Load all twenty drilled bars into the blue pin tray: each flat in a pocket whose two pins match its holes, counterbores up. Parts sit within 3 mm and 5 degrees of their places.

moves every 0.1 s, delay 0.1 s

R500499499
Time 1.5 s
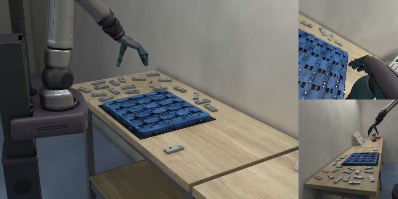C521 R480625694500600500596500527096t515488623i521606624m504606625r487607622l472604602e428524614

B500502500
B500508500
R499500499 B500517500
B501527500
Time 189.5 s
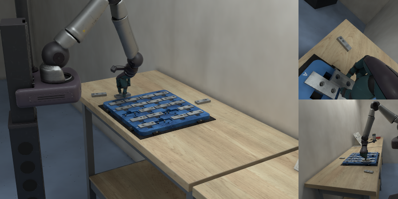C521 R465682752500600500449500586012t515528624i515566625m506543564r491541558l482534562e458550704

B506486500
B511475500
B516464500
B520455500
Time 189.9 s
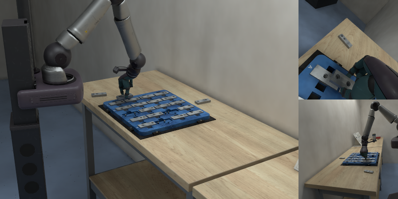C521 R471682745500600500449500586012t515528624i515566625m506543564r491541558l482534562e465550696

B523447500
B524442499
B526438499
B527436500
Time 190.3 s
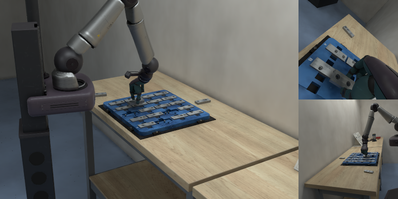C521 R487682724500600500449500586012t515528624i515566625m506543564r491541558l482534562e480550676

B528436500
B527438500
B525442499
B522448500
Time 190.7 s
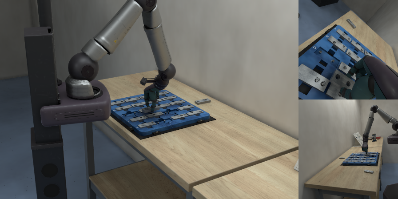C521 R503683705500600500449500586012t515528624i515566625m506543564r491541558l482534562e494550659

B519455500
B515463500
R499499500 B511473499
B507484500
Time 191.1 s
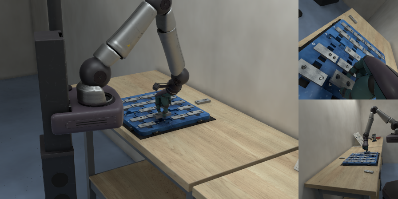C521 R516682688500600500449500586012t515528624i515566625m506543564r491541558l482534562e509550641

hold
hold
hold
hold
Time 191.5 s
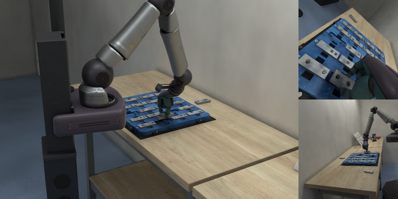C521 R516682688500600500449500586012t515528624i515566625m506543564r491541558l482534562e509550639

hold
hold
hold
hold
R498507500
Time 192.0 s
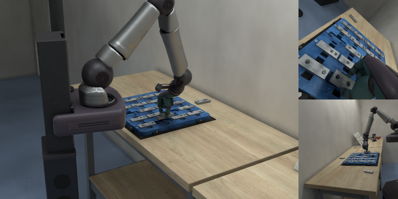C521 R516682688500600500449500586012t515528624i515566625m506543564r491541558l482534562e510550640

R497513501
R497515501
R498512501
R498509500
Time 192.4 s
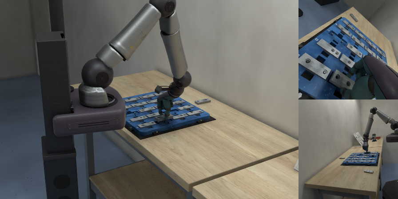C521 R516686688500600500449500586012t515528624i515566625m506543564r491541558l482534562e512553641

R499507499
R499507499
R500507499
R500505499
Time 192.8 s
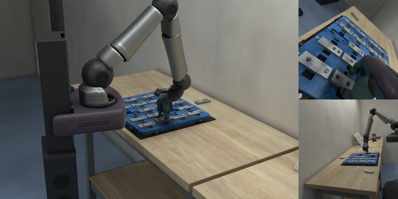C521 R516688688500600500449500586012t515528624i515566625m506543564r491541558l482534562e513555641

hold
hold
R499500498
hold
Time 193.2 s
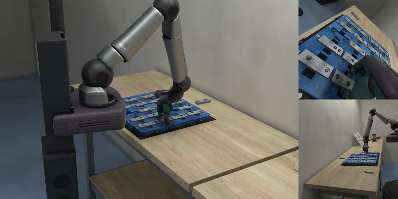C521 R516690689500600500449500586012t515528624i515566625m506543564r491541558l482534562e514556641

hold
R499500499t504532487i506468486l499500500
R499501499t501511497i502488497l499500500
R500500499t500499500i500501500l501500500
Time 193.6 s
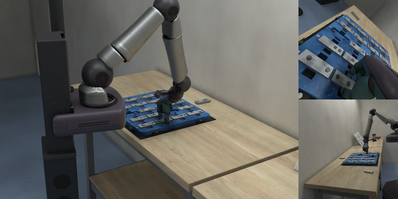C521 R516690688500600500449500586012t515528624i515566625m506543564r491541558l481534562e514556641

R500499499t500497500i500503500l501500500
R500495499t500496500i500505500
R500489500t500485500i500515500m500500505r500499503l500501500
R504481505t500487500m500500506r500499506l499503498
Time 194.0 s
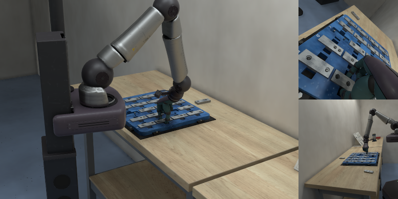C521 R516689688500600500449500586022t515521624i515574625m506543565r491541558l481534562e514555641

R510476513501501499500t500491500i500507500m500500506l500502499
R520478526502501497500m500500505l500502500
R529483538502501496500m500500504r500500502l499503499
R539489549503501495500t500501500r500500502e499511521
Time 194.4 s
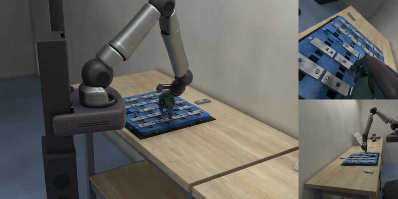C521 R519683693501600501450500586035t515512624i515581625m506543572r491540563l480536561e510552642

R544494557503501495500e504519525
R547497561504501494500r499500502
R548498563504501494500
R549499563504501494500
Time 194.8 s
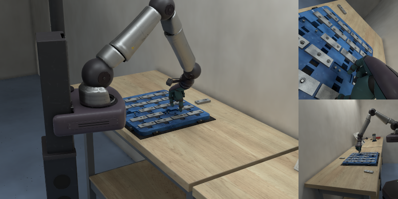C521 R533682710506600504451500587034t515513624i515581625m506543574r490540566l479539560e511556649

R549499564504501494500
R549499564504501494500
R549499564504501493500
R549498564504502493500e506551531
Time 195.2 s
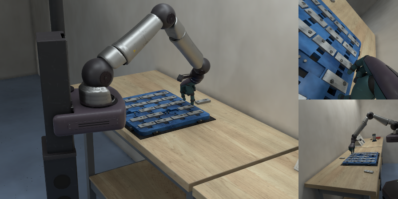C521 R549682730512599507451500587034t515513624i515581625m506543574r490540566l479539560e512567660

R548499563504502493500
R544499558503501494500
R539499550503501495500
R529499538502501496500
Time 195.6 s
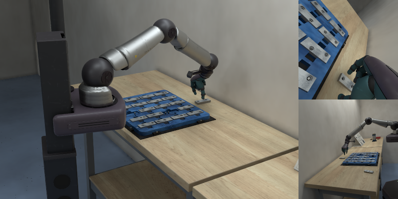C521 R563682750518598510453500588034t515513624i515581625m506543574r490540566l479539560e514583669

R520499526502501496500
R511499515
R505498507
hold
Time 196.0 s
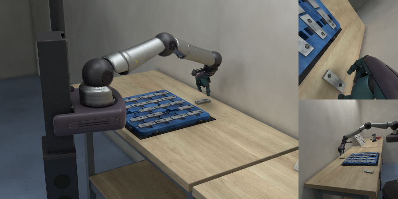C521 R570682759522597511453500588034t515513624i515581625m506543574r490540566l479539560e514599674

hold
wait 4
R500499498
hold
hold
